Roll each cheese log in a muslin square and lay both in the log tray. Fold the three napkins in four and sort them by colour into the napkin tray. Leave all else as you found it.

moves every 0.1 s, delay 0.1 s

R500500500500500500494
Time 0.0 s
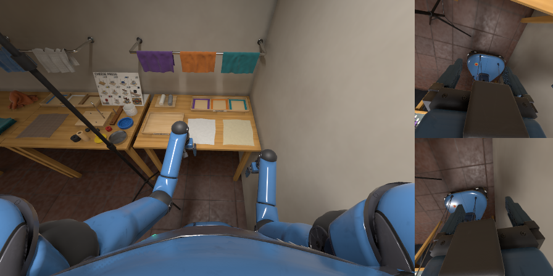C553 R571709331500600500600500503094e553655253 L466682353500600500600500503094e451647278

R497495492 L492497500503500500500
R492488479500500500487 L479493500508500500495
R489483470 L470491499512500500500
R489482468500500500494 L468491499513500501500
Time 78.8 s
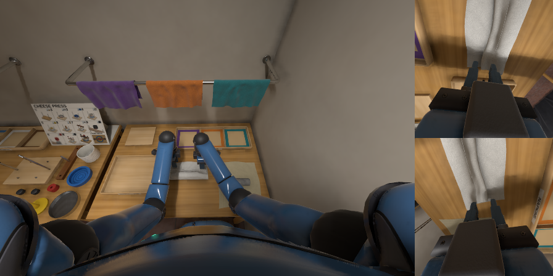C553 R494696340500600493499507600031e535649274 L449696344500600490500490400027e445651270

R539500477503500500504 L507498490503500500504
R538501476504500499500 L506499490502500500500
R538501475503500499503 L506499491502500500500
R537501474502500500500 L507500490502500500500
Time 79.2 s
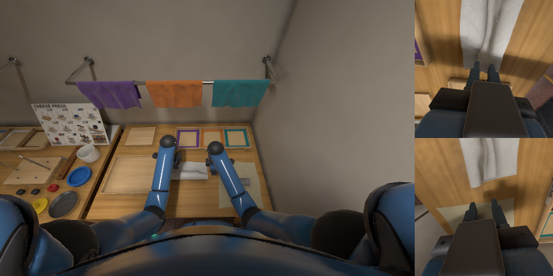C553 R511696330500600498499502600038e545654258 L452696339500600494500494400021e445653264

R537501474 L508500490502500500500
R537501474501500499500 L508500490
R536502473500500499505 L508500490501500500503
R535503473 L508500489
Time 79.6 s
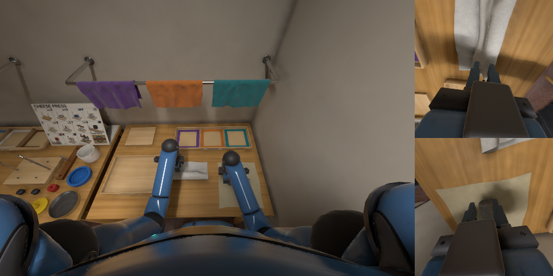C553 R527697318500600501499499600043e552655242 L455696335500600497500497400021e445654258

R535503472 L508500489
R535504472 L509500490501500500500
R534505472500500499505 L510501490501500500494
R533505472 L509501491
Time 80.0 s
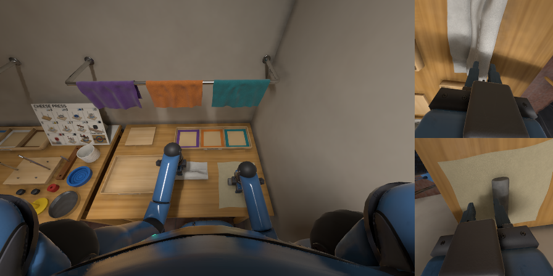C553 R542698306500600500499500600048e553653226 L459696331499600498500498400024e445654254

R531505473 L508501491
R526505477 L507501493501500500504
R521505482 L506501494
R514503488 L504501496
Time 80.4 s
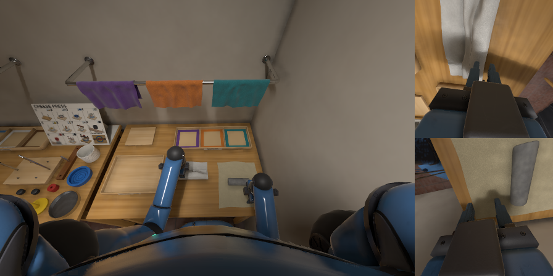C553 R554700296500600500499500600048e549651217 L462696327499600499500499400018e445655252

R508502493500501500505 L502501498
R504501497
R501500499
hold
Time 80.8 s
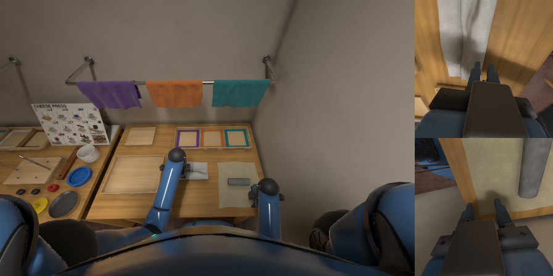C553 R558701292500600500500500600048e546649214 L463697326499600499500499400018e445655250

R500500500500500500505
R500500500500500500497
hold
hold
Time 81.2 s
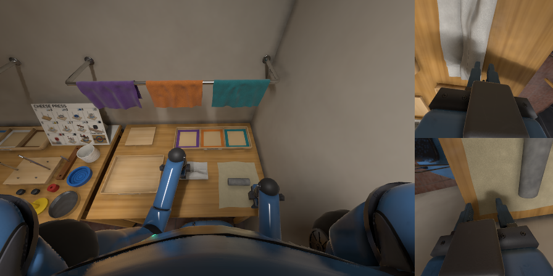C553 R558701292500600500500500600050e546649214 L463697326499600499500499400018e445655250

L503503498
L505506496
L505510496
L504513498
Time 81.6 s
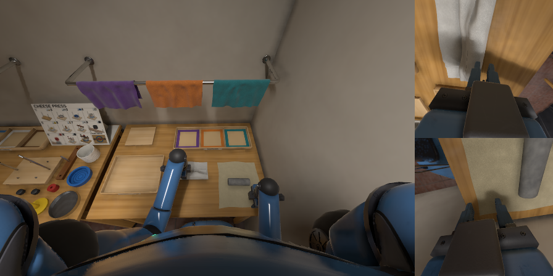C553 R558701292500600500500500600050e546649214 L465699325499600499500499400018e445655249

L502513499
L500510500
L500505501
L500502502
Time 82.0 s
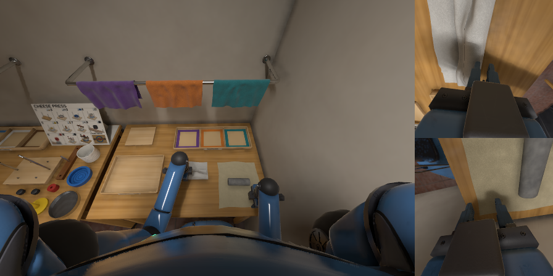C553 R558701292500600500500500600050e546649214 L465704325499600499500499400018e445655249

L500500505
L500500507
L500500509
L500501511
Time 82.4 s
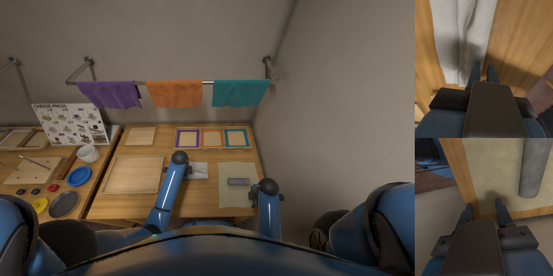C553 R558701292500600500500500600050e546649214 L465704327499600499500499400018e445655251

L500501512
L500501512
L500501513
L500501513
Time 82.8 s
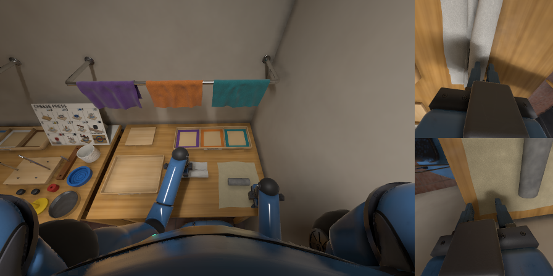C553 R558701292500600500500500600050e546649214 L465704333499600499500499400018e447654257

L500501512
L499501512
L499500513
L500499513
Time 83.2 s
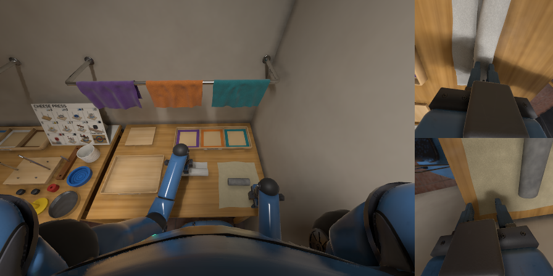C553 R558701292500600500500500600050e546649214 L465704338499600499500499400018e448653261

L500499513
L500500512
L501499512
L501499512
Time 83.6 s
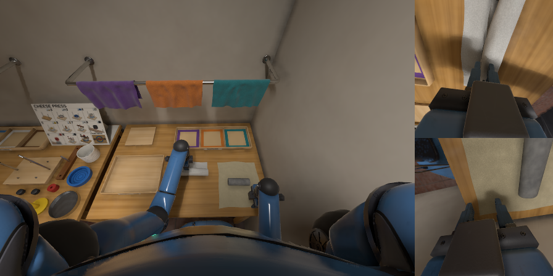C553 R558701292500600500500500600050e546649214 L465704343499600499500499400018e448652266

L500500512
L500500512
L500500510
L500500508
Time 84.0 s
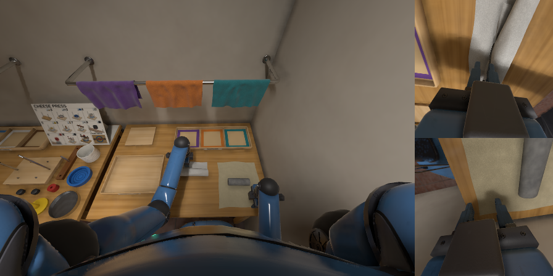C553 R558701292500600500500500600050e546649214 L465704349499600499500499400018e449650272

L500500505
L500500503
hold
hold
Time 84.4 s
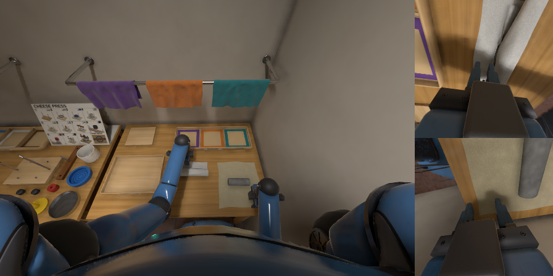C553 R558701292500600500500500600050e546649214 L465704351499600499500499400018e449649273

hold
L500496499
L500492497
L500490490
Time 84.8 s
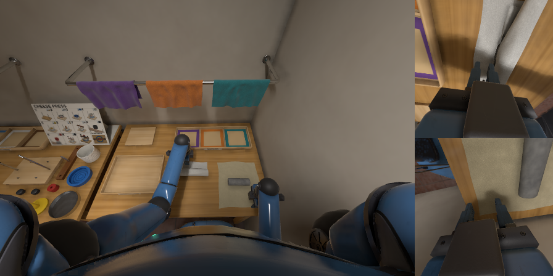C553 R558701292500600500500500600050e546649214 L465703350499600499500499400018e449650272

L500490484
L500494479
L500498476
L500499475
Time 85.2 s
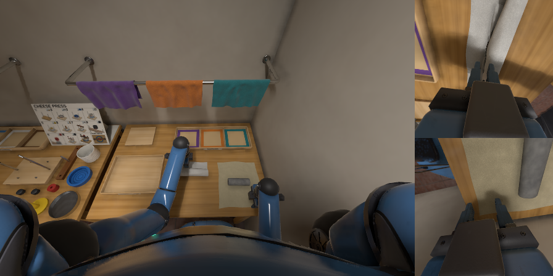C553 R558701292500600500500500600050e546649214 L465700342499600499500499400018e448652265

L500500477
L500506480
L500511484
L500512490
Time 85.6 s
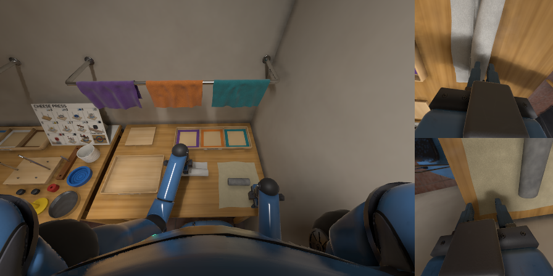C553 R558701292500600500500500600050e546649214 L465701334499600499500499400018e447654258

L500510496
hold
hold
hold
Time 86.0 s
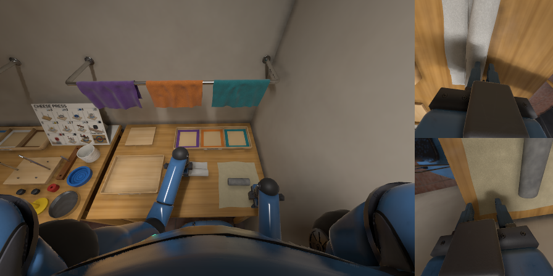C553 R558701292500600500500500600050e546649214 L465704332499600499500499400018e446654255

L500502501
L500502503
L500503506
L500503509
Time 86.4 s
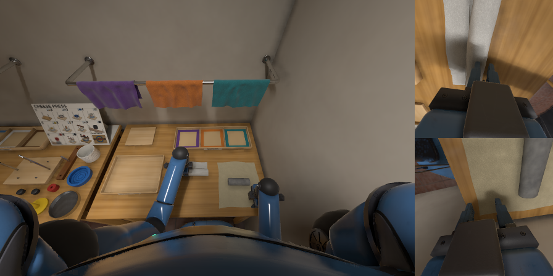C553 R558701292500600500500500600050e546649214 L465704334499600500500500400018e447654257

L500503511
L500503512
L499503513
L499504513
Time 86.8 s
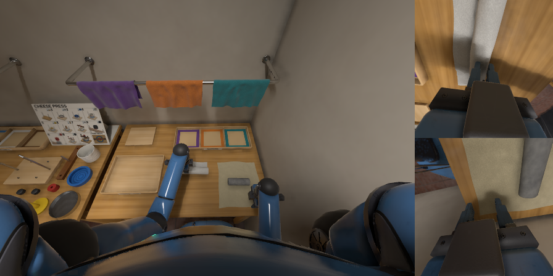C553 R558701292500600500500500600050e546649214 L465704339499600500500500400018e447653262

L499504513
L499503513
L499503514
L499504514500500500497
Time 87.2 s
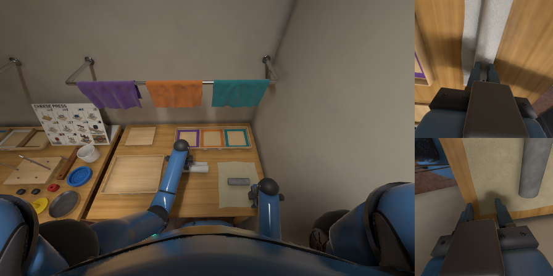C553 R558701292500600500500500600050e546649214 L465704345499600499500499400019e448652267

L499505514500500500503
L499505514
L499505512
L499504509
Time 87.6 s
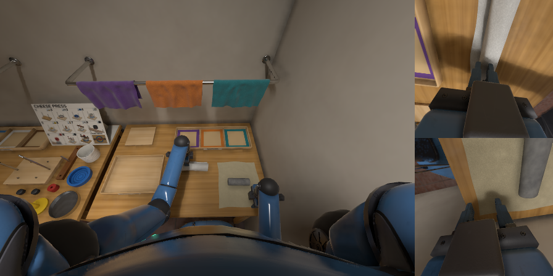C553 R558701292500600500500500600050e546649214 L465704350499600499500499400019e449650272

L499504506
L499504504501500500496
hold
L499504500500500500500
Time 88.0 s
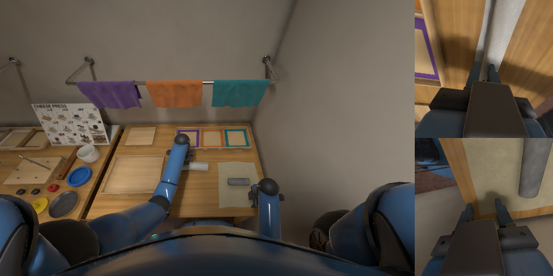C553 R558701292500600500500500600050e546649214 L465704352500600500500500400018e449649274

hold
hold
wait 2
L499500499
L499496498
